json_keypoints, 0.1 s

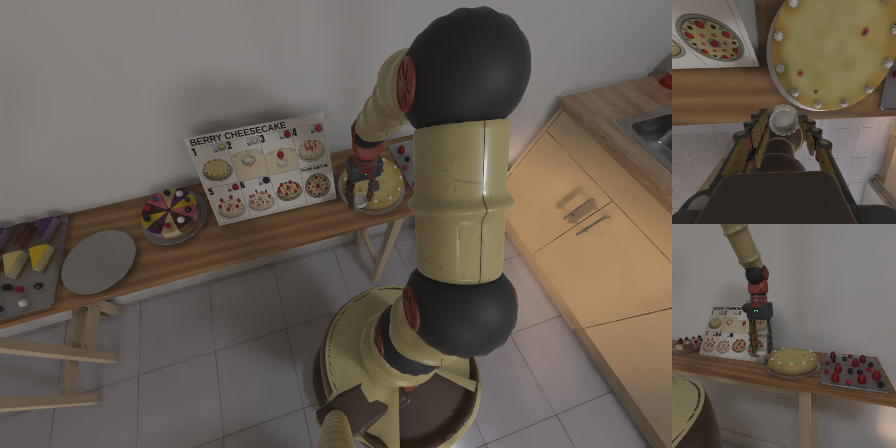R 448 -168 114, 0 0 -100, -22 -98 -1, 49. Base. Camera 34 155 865, 43 -24 -87, -49 -87 0
{"arm": {"points": [447.0, -168.5, 233.6, 455.2, -134.3, 113.8, 440.0, -201.5, 113.5]}, "base": [0.0, 0.0, 0.000]}

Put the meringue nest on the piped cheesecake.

{"arm": {"points": [446.8, -168.8, 233.6, 454.7, -136.4, 113.8, 440.1, -200.6, 113.5]}, "base": [-12.9, -40.6, -0.001]}
